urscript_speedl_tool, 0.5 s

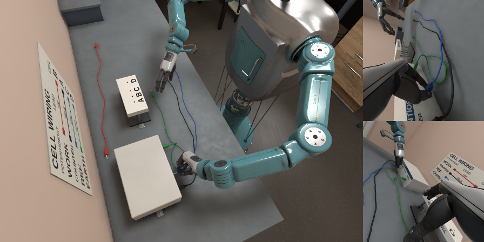R -29 707 598, -13 94 -32, -36 -34 -87, 96, tips 15 -12 123, 21 106 124, 4 106 125. L 42 783 227, -44 87 -21, 44 0 -90, 1, tips 15 -36 124, 16 -58 126, 7 -46 62. Base. Camera 1711, 5 87 50, 100 -6 0

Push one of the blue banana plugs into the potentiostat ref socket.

speedl(in_tool([0.000, 0.000, 0.000, 0.00, 0.00, 0.00]), a=5) # right
rq_move(0) # right
set_thumb([0.000, 0.000, 0.000]) # right
set_index([0.000, 0.000, 0.000]) # right
set_middle([0.000, 0.000, 0.000]) # right
speedl(in_tool([-0.007, 0.000, 0.004, 0.00, 0.00, 0.00]), a=5) # left
rq_move(255) # left
set_thumb([0.000, 0.000, 0.000]) # left
set_index([0.000, 0.000, 0.000]) # left
set_middle([0.000, 0.000, 0.000]) # left
set_base([0.000, 0.000, 0.000])
